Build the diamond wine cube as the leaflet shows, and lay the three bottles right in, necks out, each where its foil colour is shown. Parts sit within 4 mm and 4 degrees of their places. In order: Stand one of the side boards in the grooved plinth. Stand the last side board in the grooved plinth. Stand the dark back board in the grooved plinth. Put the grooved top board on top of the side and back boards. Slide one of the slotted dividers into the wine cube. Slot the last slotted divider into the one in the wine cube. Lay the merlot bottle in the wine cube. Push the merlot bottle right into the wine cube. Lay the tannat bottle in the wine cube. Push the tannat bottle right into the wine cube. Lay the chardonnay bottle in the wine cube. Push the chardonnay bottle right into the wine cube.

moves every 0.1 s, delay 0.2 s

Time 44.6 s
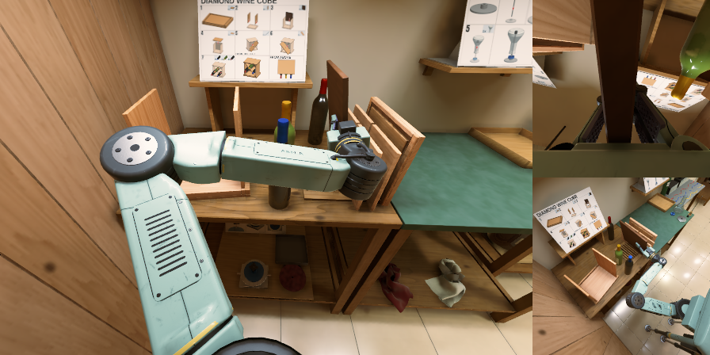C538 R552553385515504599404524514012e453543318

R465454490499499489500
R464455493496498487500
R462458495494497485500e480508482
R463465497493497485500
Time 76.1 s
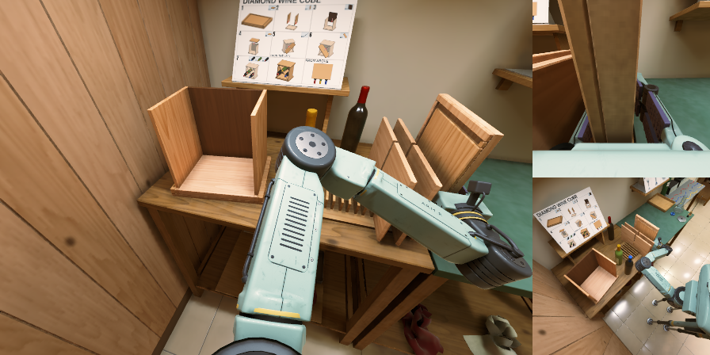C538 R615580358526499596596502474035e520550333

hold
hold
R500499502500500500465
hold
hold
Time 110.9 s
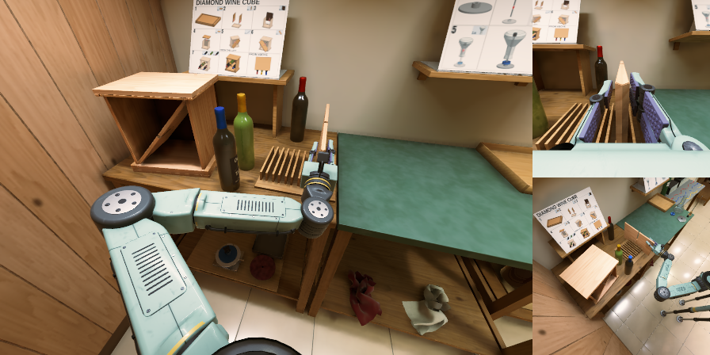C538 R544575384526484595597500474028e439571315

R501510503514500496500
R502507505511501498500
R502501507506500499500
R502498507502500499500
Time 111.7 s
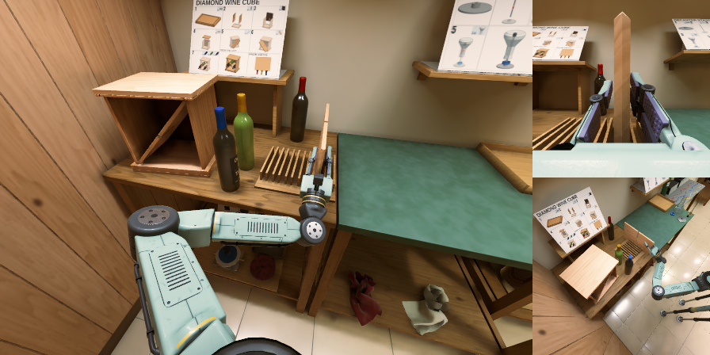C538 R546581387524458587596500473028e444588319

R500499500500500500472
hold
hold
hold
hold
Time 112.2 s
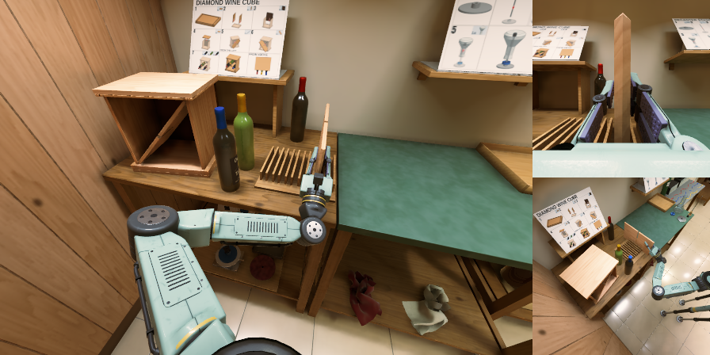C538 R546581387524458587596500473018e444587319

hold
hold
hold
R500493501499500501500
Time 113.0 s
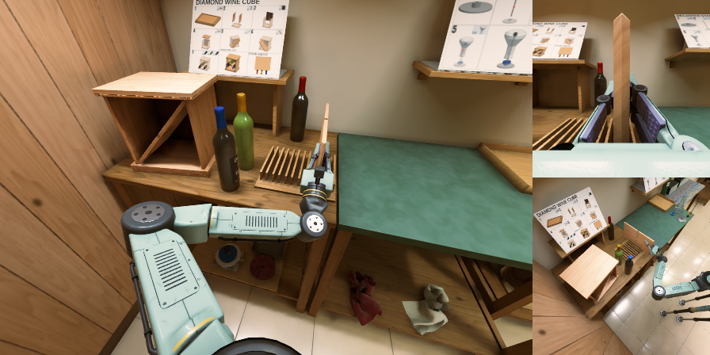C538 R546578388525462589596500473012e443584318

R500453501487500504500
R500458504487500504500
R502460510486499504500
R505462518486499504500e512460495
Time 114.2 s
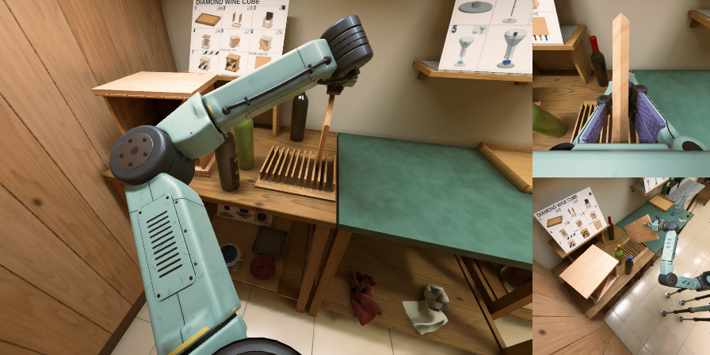C538 R550533406524545586596500473012e458544321

R501498502484499504500e528492508
R501502502484500505500
R501505503484500505500
R502510506484500504500
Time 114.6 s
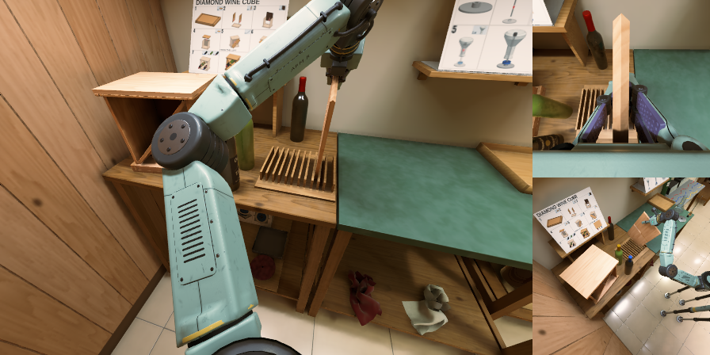C538 R551532408520568571596500473012e472541327

R503515510484500504500
R504518516485500504500
R506517522489499504500
R506516522492499503500
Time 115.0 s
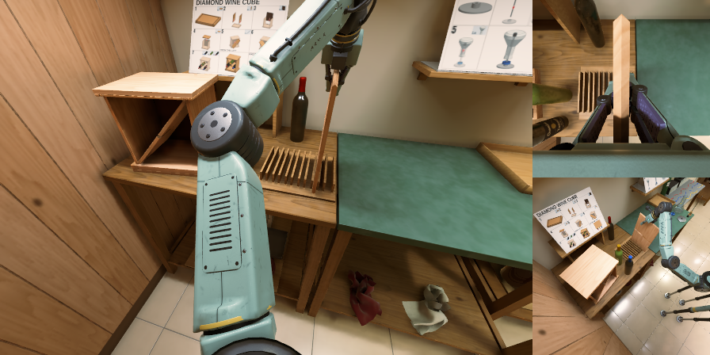C538 R552538412515586550596500472012e488537329

R504512513
R500507503499500500500
hold
hold
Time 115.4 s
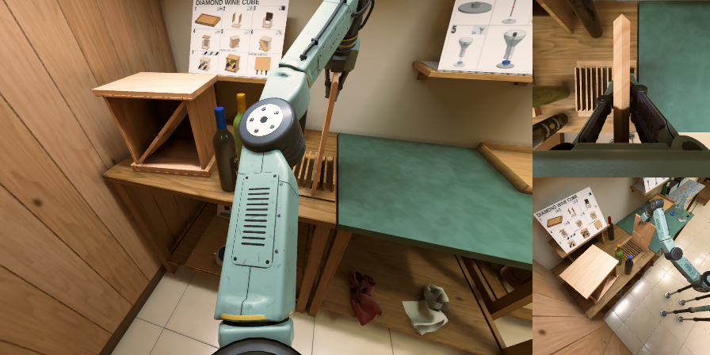C538 R554544419511591540596500473012e506536330

hold
R500505502500500501516
hold
hold
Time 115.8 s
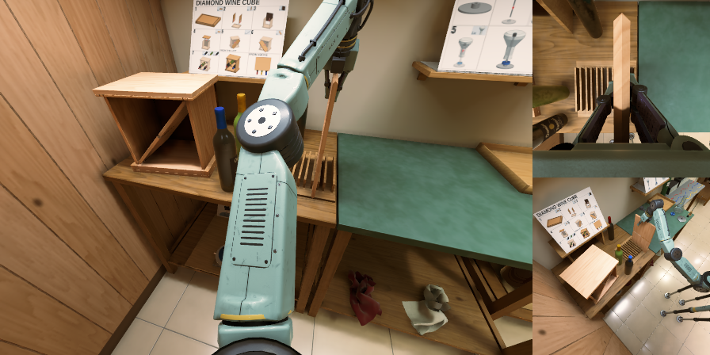C538 R554544419512591540596500473012e505537330

R500503502
hold
hold
hold
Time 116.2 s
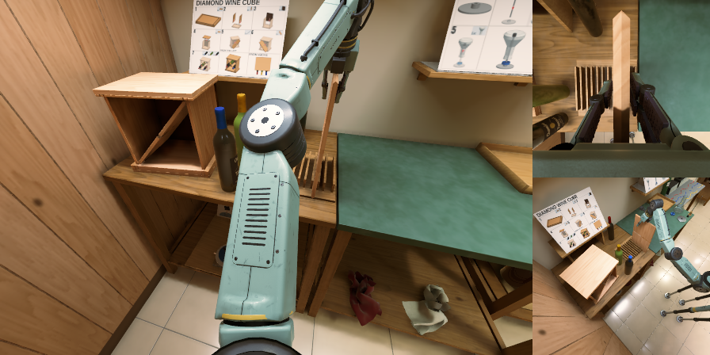C538 R554544418511591539596500473028e506537330

R499499500502499499500
R498492498
R496478492507500498500
R495464484513500496500e457491494
R493463479517500495500
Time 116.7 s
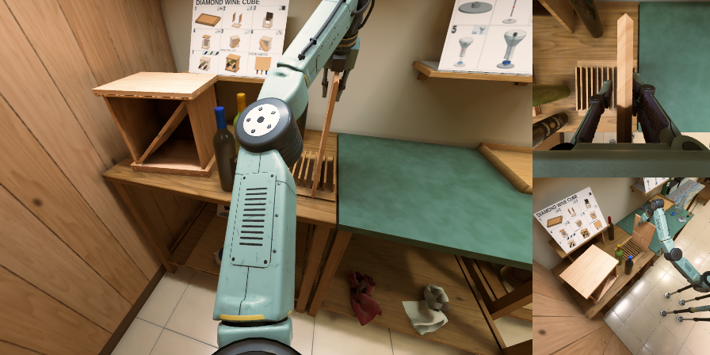C538 R554542417512590541596500473028e505536330

R494469478518500495500
R495481480517500495500e456513498
R494489481517500495500e458520499
R493499482517500495500e458522497
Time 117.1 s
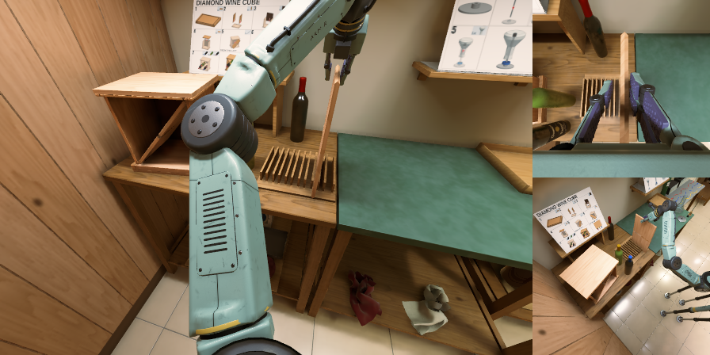C538 R552528409517576563596501473028e485534327

R494507481517500495500
R495515482518500495500
R496521484518500495500
R496528486517500495500
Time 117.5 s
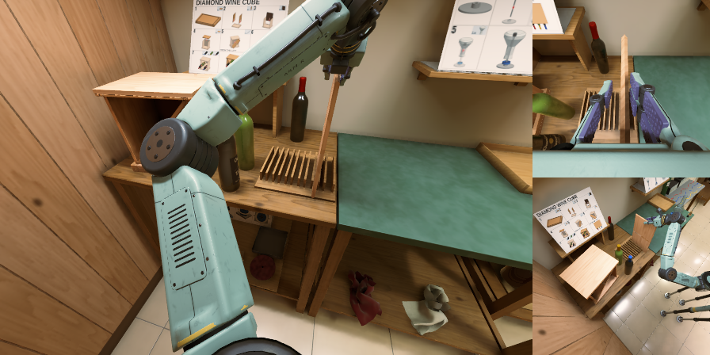C538 R549528401521556580597500474028e467543326

R497531488516500495500
R498535491517500495500
R499536495518500495500
R500540502517500495500
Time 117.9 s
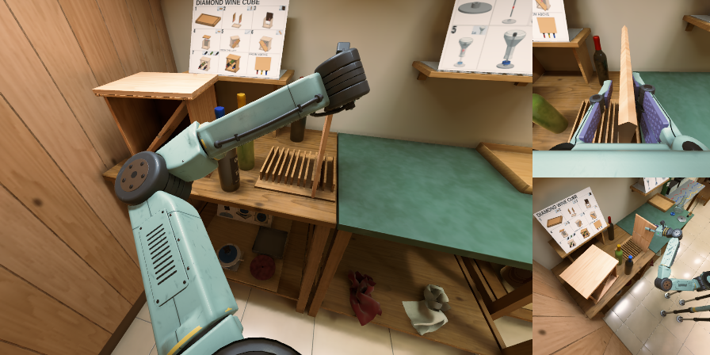C538 R547540395524531592597500474028e453557323

R502542509515500496500
R505540514513501497500
R505531517509501498500
R504520515504500499500
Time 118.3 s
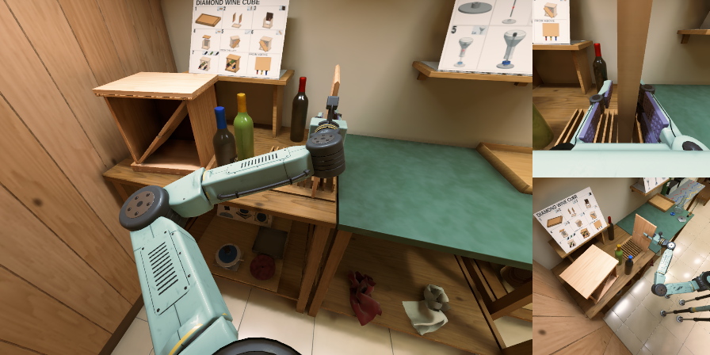C538 R548557396526506596597500474028e447576322

R503507511
R502501507
hold
hold
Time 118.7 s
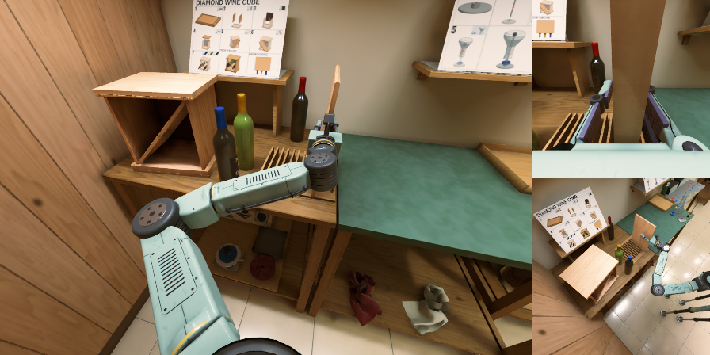C538 R549564402526500596596500474028e448586322

R500500501500500500472
hold
hold
hold
hold
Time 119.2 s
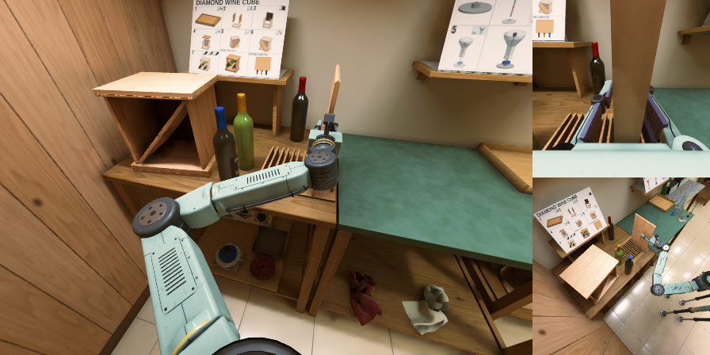C538 R550564402526500596596500474022e448586322

hold
hold
hold
hold
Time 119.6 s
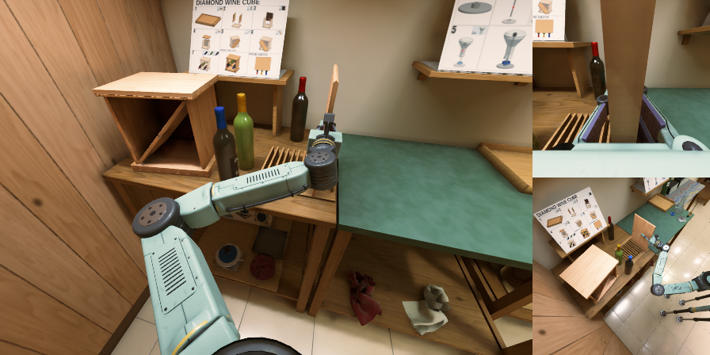C538 R550564402527500596596500473012e448586322

R500495500
R500489500
R500478500
R499468499502499500500
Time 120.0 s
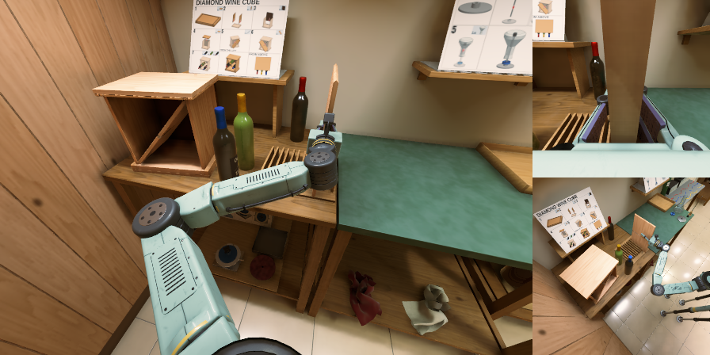C538 R550564402527501596596500473012e448585322

R499469499
R500476500
R500487500
hold
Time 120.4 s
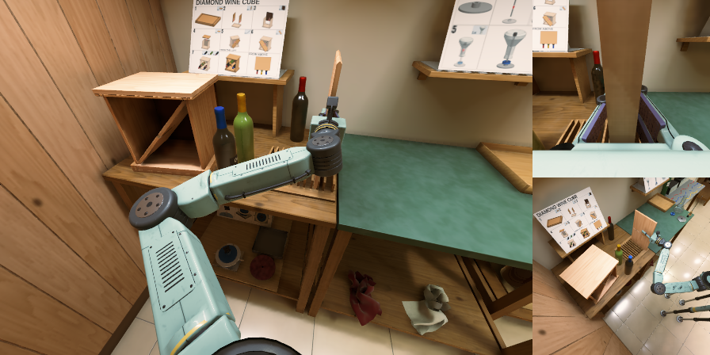C538 R549553402526501597597500474012e449578323

hold
hold
R492496493505501497500
R482493486509501495500
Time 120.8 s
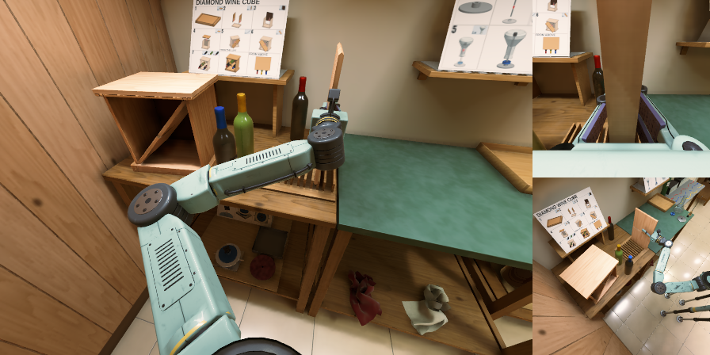C538 R549550402526500597597500474012e449576324

R471491480512501493500
R466489476515502491500
R461488473516503490500
R458487472515504490500
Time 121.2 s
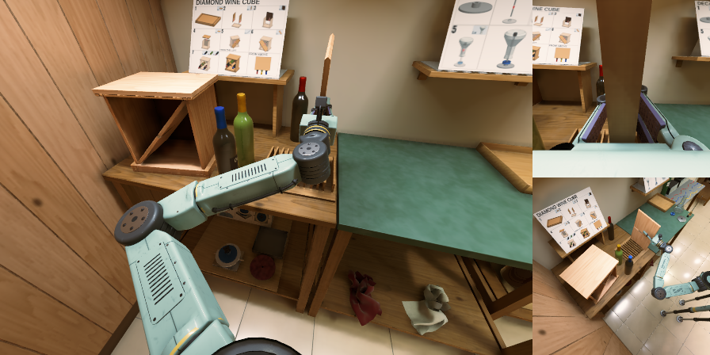C538 R541547396527485595596496472012e443584318

R455487472512506491500
R454488473510507492500
R453488474507508492500
R452489475504510493500
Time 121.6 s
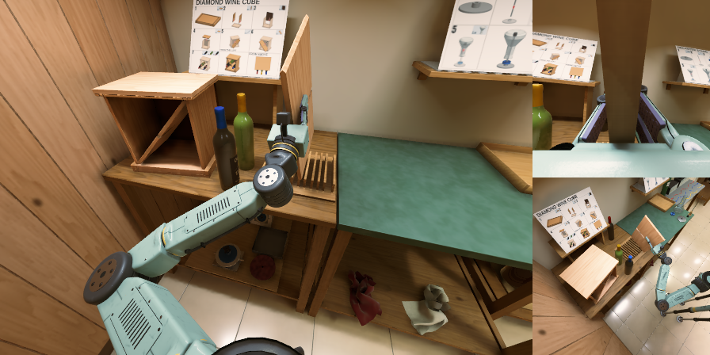C538 R522542384530462588592489463012e430602300

R451491478500511494500
R449493480497511494500
R449496483495511495500
R448498485493511495500
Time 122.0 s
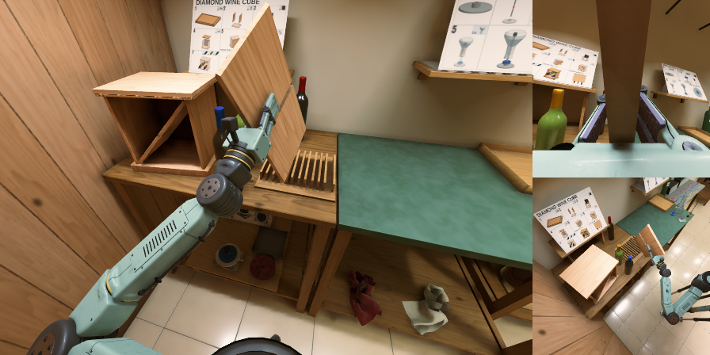C538 R501539373540457581584481449012e420609274

R446500486491511495500
R448502487490510495500
R447504488490508495500
R445507489489506496500e503457457
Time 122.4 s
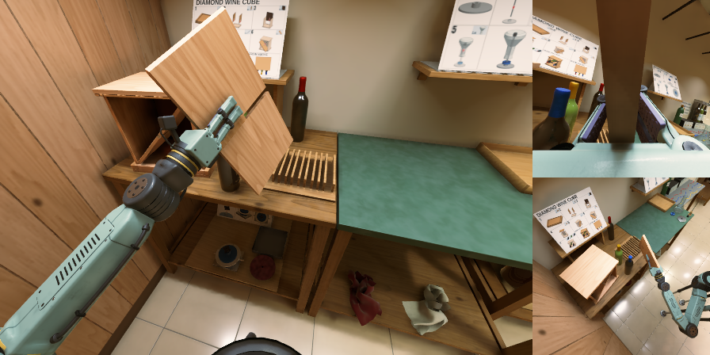C538 R479539367551463578572469438012e413596245

R447508491491504496500
R447509492492503495500e505473476
R447512492493501494500
R446513492494498494500
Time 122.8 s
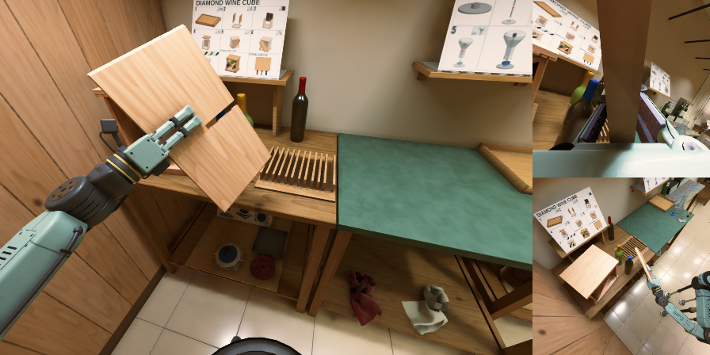C538 R456543361557472577564456437012e413579227

R447515492496496494500
R448515493497494494500e504502489
R447517492497492494500
R448518492497491495500
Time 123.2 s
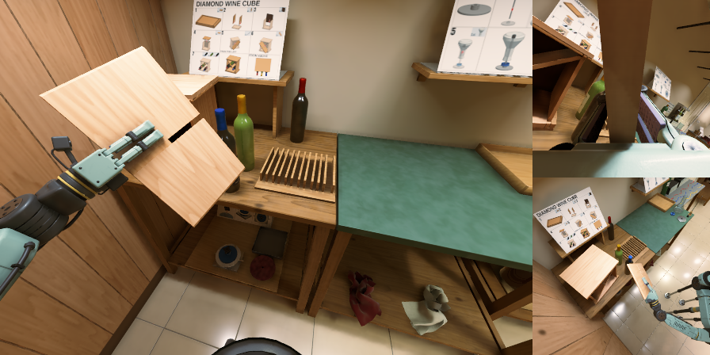C538 R434550357553474581561446442012e416575220

R447520493497490495500
R450522496496490494500
R451525500494487495500
R454528504493486496500e501495498
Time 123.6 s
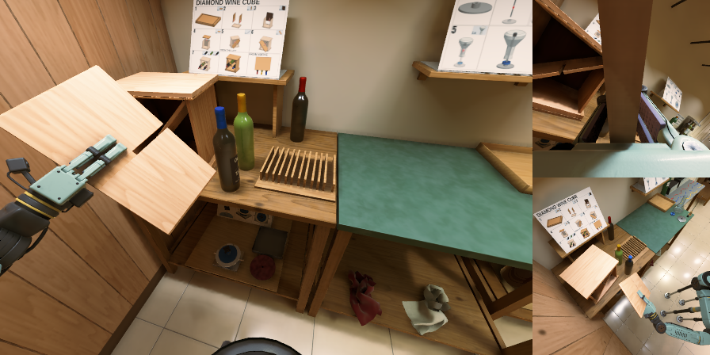C538 R411557354540475588564439454012e417576215

R462528509491486497500e500491500
R469527514489486498500e499490503
R479522514490488499500
R487516511492491499500
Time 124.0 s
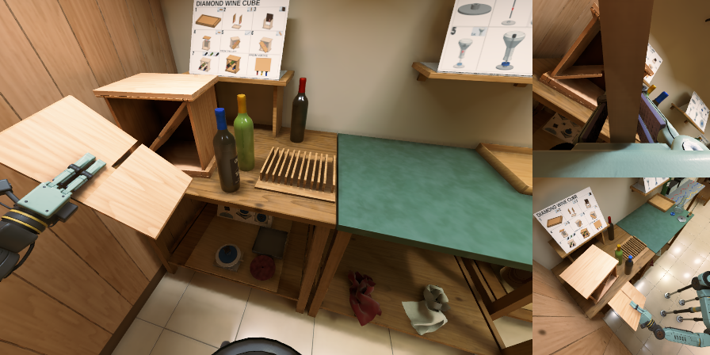C538 R393571357521485597568431475012e418577215

R495507506495495499500
hold
hold
hold
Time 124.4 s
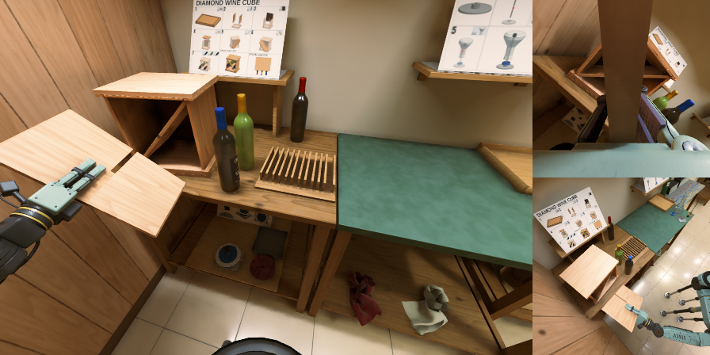C538 R388576361509496599570429491012e417572216

hold
hold
R500498501
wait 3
B504498500
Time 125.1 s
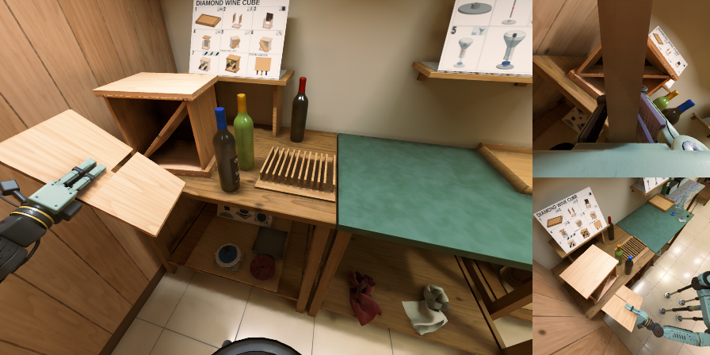C538 R388576361509496599570429491012e417572217

B516493500
B530486500
B539482500
R502500502 B538482500
